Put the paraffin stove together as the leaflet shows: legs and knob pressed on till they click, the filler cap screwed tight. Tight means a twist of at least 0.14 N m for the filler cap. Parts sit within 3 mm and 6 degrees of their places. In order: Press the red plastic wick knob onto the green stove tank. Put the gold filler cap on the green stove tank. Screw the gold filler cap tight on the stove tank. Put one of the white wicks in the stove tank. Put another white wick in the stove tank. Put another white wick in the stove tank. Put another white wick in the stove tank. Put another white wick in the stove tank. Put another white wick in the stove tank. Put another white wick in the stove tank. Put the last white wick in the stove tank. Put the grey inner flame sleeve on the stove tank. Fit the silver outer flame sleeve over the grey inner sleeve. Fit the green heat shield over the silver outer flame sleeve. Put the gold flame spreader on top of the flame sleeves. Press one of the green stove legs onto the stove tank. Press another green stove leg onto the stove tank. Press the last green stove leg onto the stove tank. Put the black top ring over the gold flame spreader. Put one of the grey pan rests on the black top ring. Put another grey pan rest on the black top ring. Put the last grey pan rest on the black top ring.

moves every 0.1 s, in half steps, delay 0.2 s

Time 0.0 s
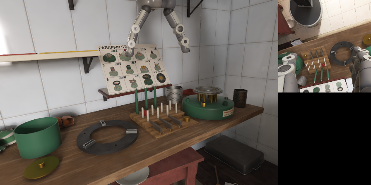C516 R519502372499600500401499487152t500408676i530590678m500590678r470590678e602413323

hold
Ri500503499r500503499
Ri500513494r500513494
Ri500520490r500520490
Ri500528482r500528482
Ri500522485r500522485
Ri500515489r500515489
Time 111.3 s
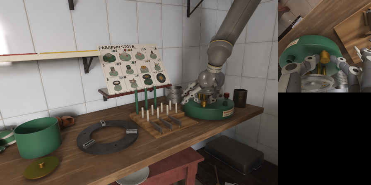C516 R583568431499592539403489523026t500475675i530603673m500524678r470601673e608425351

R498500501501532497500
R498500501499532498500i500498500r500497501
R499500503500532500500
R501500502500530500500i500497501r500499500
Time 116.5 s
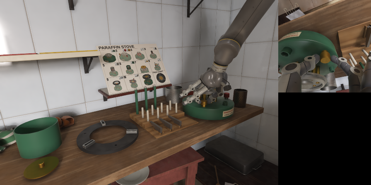C516 R584568431485592536401490486028t500475675i530622660m500526678r470619662e625427354

R500498500500518500500i500492506m500479493r500493505
R499498498500528500500i500492505r500496503
R497498499500532500500i500492505
R498498501500532500500i500492505r500501499
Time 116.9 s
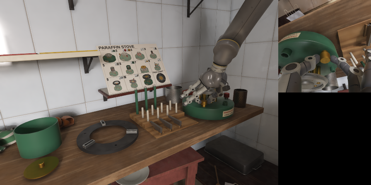C516 R584568431488592537401489495026t500476675i530612667m500525677r470608670e618425353

R498498501499532498500i500492505
R500498500499532498500i500492504
R500498500500532500500i500495502r500497502
R500498500502532499500i500497501r500495503
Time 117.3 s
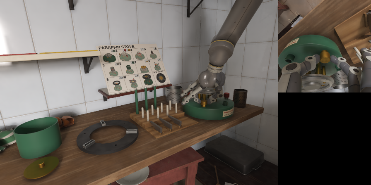C516 R583568431498592539403490520026t500476675i530603673m500524678r470608670e608425351

R498500501501532497500i500496502
R498500501499532498500
R500500500500532500500
R500500500500530500500r500498501
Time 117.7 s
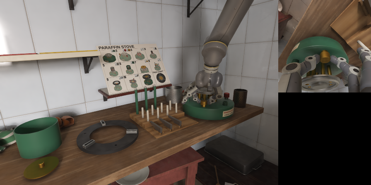C516 R583568431508592538410490543025t500476675i530597675m500524678r470604673e600426350

R498500501500530500500
R499500503500532500500
R499500503499532498500
R498500501499526498500r500498501
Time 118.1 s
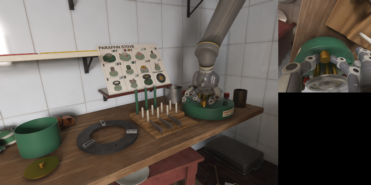C516 R583568431516592535423489563025t500476675i530595676m500524678r470602674e595428351

hold
hold
Rt500510496m500483494
Rt500504499m500493498
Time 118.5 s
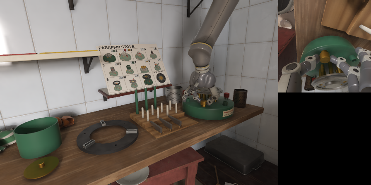C516 R583568431522592532434490574025t500476675i530595676m500524678r470600674e593429351

Rt500499500m500501500r500501500
Rt500498500m500502500
Rt500497500m500503500
Rt500496500m500504500
Rt500494500i500513493m500505500r500508494
Ri500517491m500503500r500510494
Ri500517490r500517488
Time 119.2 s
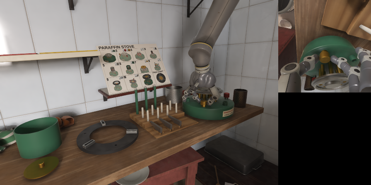C516 R583568431522592532433490574032t500472675i530595676m500528678r470601674e593429351

Ri500515489r500516488
Ri500512491r500510492
R502500499500486500500i500511491r500508493
R504500499500472500500
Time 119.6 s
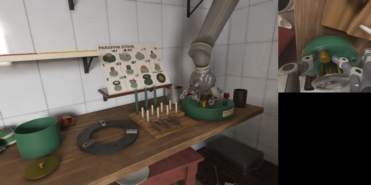C516 R583568431522592532433490574040t500467676i530615664m500531678r470619662e593429351

R504500499500466500500
R502498499500464500500i500504496
R502500499501462502500
R502500499501464502500i500505496
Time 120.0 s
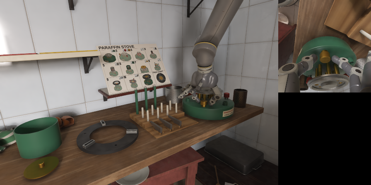C516 R583569431515592536419490558040t500467676i530621661m500531678r470624657e597427350

R504500499500464500500
R504500499500464500500
R503498501500464500500i500501499
R503498501498464501500
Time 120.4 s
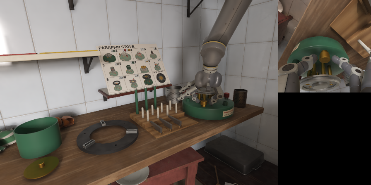C516 R583569431504592539406490533040t500467676i530624657m500531678r470624657e604425350

R504502500499466503500
R504502500501466502500
R502500499500464500500
R502500499498466501500
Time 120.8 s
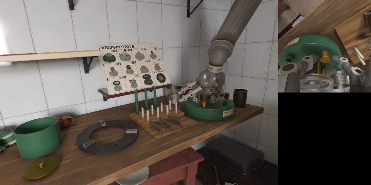C516 R584569431493592538401490507040t500467676i530625657m500531678r470625657e615425352

R504500500499478503500
R503500501501492502500
hold
hold
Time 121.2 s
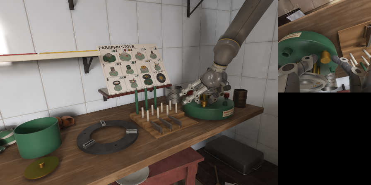C516 R584568431485592536402490486040t500467676i530625657m500531678r470625657e624426354

Rt500503500m500497500
Rt500510500m500490500
Rt500503500i500498501m500495499r500499501
Rt500507498i500495504m500488496r500494505
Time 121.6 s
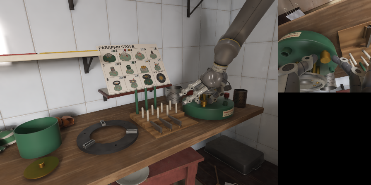C516 R584568431485592536402490486038t500468676i530625657m500530678r470625657e624426354

Rt500509496i500493506m500482493r500493506
Rt500511496i500492506m500481493r500492506
R502498499500502500500t500512497i500492506m500479493r500492506
R502498499500512500500t500511497i500492506r500492506
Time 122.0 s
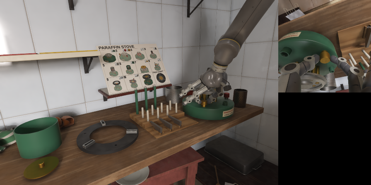C516 R584569431485592536402490486027t500474674i530620661m500525677r470619661e624426354

R500500500500526500500i500492505r500492505
R497500499500532500500i500492505r500492505
R497500499500532500500i500492505r500492505
R500498500500532500500i500492505r500492505
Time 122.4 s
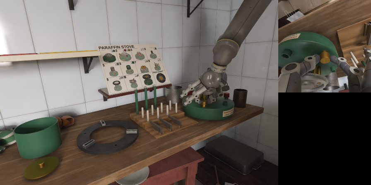C516 R583569431490592538401489499026t500475675i530610668m500525677r470610668e616425352

R500498500499532498500i500492505r500492505
R498500501499532498500i500492504r500492504e462502495
R500500500500532500500
R500500500502532499500
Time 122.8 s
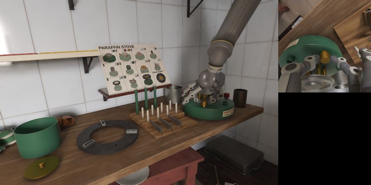C516 R583568431499592539403490523026t500475675i530600674m500525677r470600674e606425351

R498500501502532499500i500497501r500497501
R498500501500530500500
R501500502500530500500
R500500500499532498500
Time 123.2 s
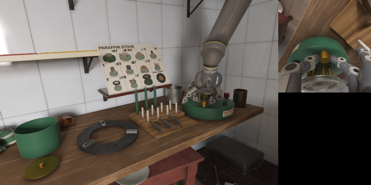C516 R583568431509592538412489546026t500475675i530595676m500524677r470595676e599426350

R500500500499532498500
R501500502500532500500
R501500502500530500500
R500502500500518500500
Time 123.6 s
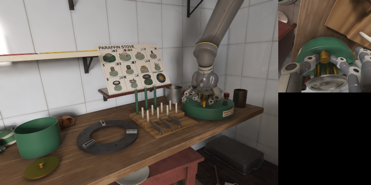C516 R583568431518592535425490566026t500475675i530594676m500524677r470594676e594428350

R500500500500506500500
R502500499
hold
Rt500509497m500483494
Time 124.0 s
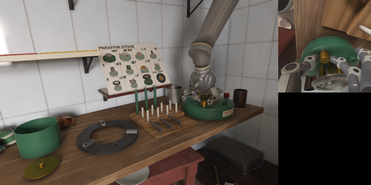C516 R582568431522592532433489574026t500475675i530594676m500524677r470594676e593429351

Rt500503499m500494498
Rt500499500m500501500
Rt500498500m500502500
Rt500496500m500502500
Rt500496500m500503500
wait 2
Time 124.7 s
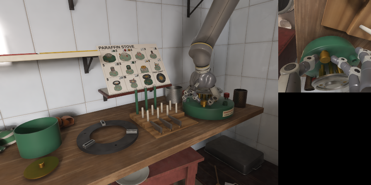C516 R583569431522592532433490574033t500472675i530594676m500528678r470594676e593429351

R500500500500498500500t500498500i500514493m500501500r500514493
R500500500500486500500t500497500i500520489m500501500r500517491
R503500501500472500500t500497501i500522487r500517490
R504500500500466500500i500516489r500516489
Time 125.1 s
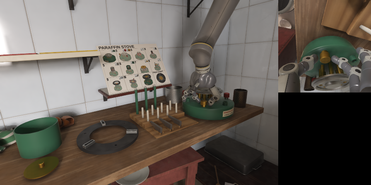C516 R583569431520592533430490571037t500469675i530605671m500530678r470604672e593428351

R502500499500464500500i500511491r500514490
R500500500500464500500i500507494m500501500r500511492
R502500499500464500500i500505496r500506495
R504502499501464502500
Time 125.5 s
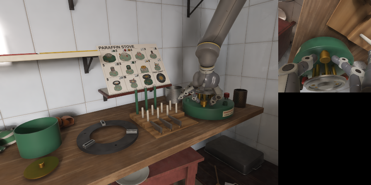C516 R583569431511592538414490549040t500467676i530622659m500530678r470622659e598426350

R504502499501464502500
R502500499500464500500r500502498
R502500499500464500500
R503502501498464501500
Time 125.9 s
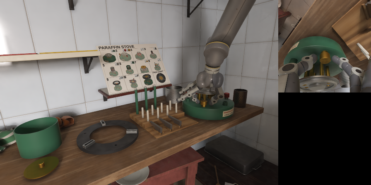C516 R583569431500592539403490523041t500467676i530625657m500531678r470623659e605425351

R504502500498464501500
R504502500501464502500
R503500501501466502500
R503500501498480501500
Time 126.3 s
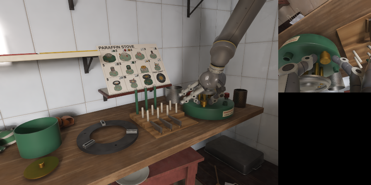C516 R584569431489592538401490495041t500467676i530625657m500531678r470623659e617426353

R503500501498494501500
R498500501501498502500
R497500499
hold
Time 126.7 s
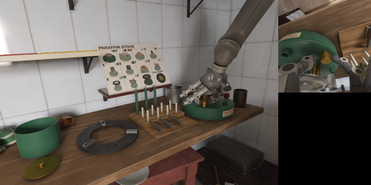C516 R584569431485592536402490486041t500467676i530625657m500531678r470623659e624427355

Rt500503500m500497500r500502498
Rt500510500m500490500
Rt500503499m500496499
Rt500502500m500499500
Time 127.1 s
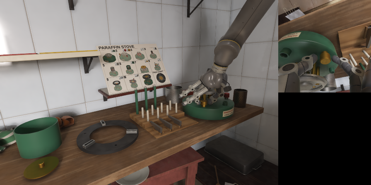C516 R584569431485592536402490486039t500468676i530625657m500530678r470622659e624427355

Rt500505500m500501500
Rt500506499i500499501m500491498r500502498
Rt500511497i500495504m500483495r500498502
Rt500513495i500491507m500477492r500494505
R500500500500502500500i500492507r500492506
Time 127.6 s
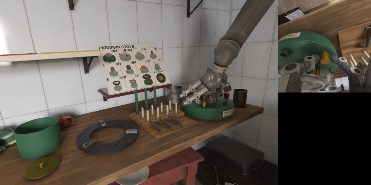C516 R584569431485592536402490486029t500474676i530624657m500527678r470622660e624427355

R500500500500512500500t500513495i500492506m500478492r500492506
R500498500500524500500i500492506r500494504
R499498498499532498500i500492505r500498501
R499498498499532498500i500492505
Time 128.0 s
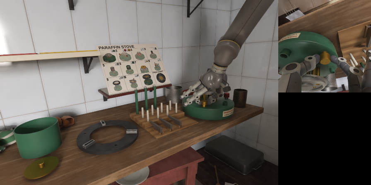C516 R584569431486592537401489490026t500476675i530616665m500525677r470611668e622427354

R500498500500532500500i500492505r500502498
R500498500500532500500i500492505
R500498500502532499500
R500500500502532499500
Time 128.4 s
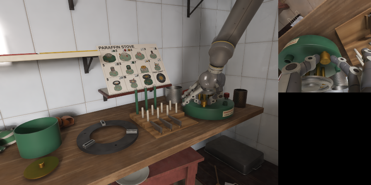C516 R583569431495592538402489514026t500476675i530606671m500525677r470604673e610425352

R498498501499532498500
R498498501499532498500
R498500501500532500500
R498500501500532500500e482506503
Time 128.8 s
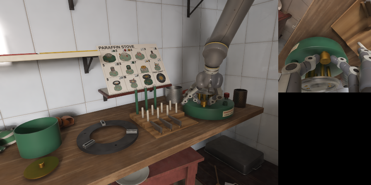C516 R583569431505592539408490537026t500476675i530600674m500525677r470602674e601426350

R498500501500530500500
R498500501500530500500
R498500501500532500500
R499500503500530500500
